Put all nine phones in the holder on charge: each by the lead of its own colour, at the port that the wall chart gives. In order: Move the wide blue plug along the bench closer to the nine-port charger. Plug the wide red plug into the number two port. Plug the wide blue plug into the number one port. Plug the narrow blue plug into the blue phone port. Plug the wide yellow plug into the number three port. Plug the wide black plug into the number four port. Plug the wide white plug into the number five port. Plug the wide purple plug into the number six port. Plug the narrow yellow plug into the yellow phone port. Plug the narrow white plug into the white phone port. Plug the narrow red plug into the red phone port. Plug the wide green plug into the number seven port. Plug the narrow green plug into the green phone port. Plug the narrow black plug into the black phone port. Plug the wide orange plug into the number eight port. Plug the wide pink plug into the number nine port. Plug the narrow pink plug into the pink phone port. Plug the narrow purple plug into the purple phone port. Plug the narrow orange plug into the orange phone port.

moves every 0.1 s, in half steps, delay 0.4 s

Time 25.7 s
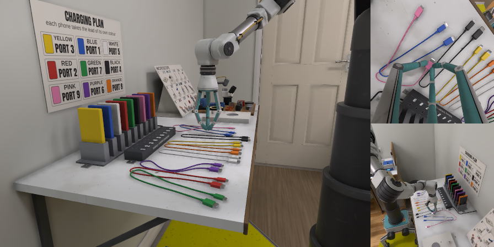C514 R520562476500600500492500400008t500480701i504503699m494503699e593440506

hold
hold
Rt500487499i510506500m490506500
Rt500488498i511506499m489506499
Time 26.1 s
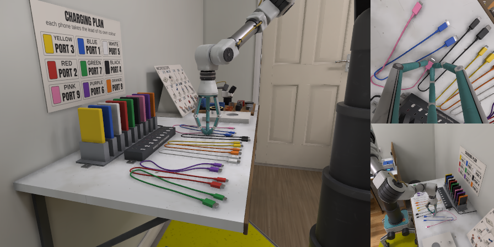C514 R520565476500600500492500400008t500480701i504503699m494503699e592442505

Rt500488498i511507499m489507499
Rt500494500i505503501m496503501
Rt500502500i499499501m502499501
Rt500505500i497497501m505498501
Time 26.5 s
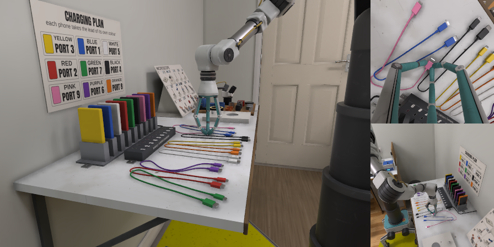C514 R520565476500600500492500400023t500472700i510506698m488506698e592442505

Rt500505500m505498501
Rt500503500
hold
Rt500501500
